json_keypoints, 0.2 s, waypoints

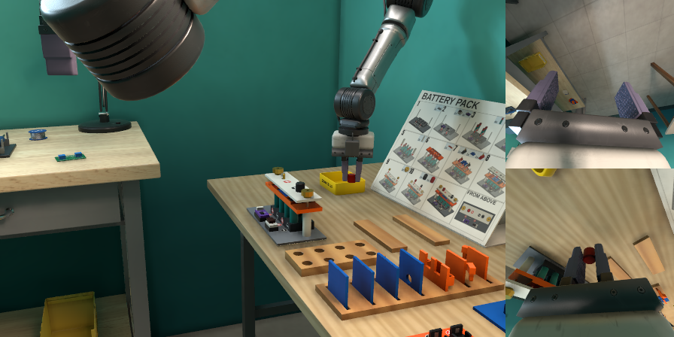R 102 -389 89, 0 0 -100, -100 0 0, 19. L 442 193 394, 0 0 -100, 0 100 0, 94. Base. Camera 56 836 439, 22 -94 -26, -97 -23 -1
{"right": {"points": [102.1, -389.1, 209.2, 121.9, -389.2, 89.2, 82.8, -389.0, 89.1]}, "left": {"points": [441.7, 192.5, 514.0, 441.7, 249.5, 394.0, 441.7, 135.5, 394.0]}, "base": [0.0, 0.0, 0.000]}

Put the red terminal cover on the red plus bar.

{"right": {"points": [153.8, -359.9, 239.2, 168.3, -359.7, 119.2, 139.3, -359.5, 119.2]}, "left": {"points": [441.8, 192.9, 514.2, 441.8, 249.9, 394.3, 441.8, 135.9, 394.2]}}
